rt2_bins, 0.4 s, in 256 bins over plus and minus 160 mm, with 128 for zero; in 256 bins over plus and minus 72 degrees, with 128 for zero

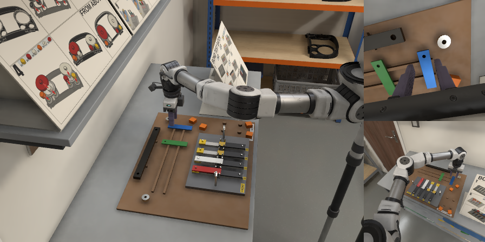R 852 -111 56, 0 0 -100, 0 -100 0, 38. Base. Camera 573 1006 915, 17 -78 -60, -98 -20 -2

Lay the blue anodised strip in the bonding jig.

0 128 126 111 128 128 128 167 128 128 128
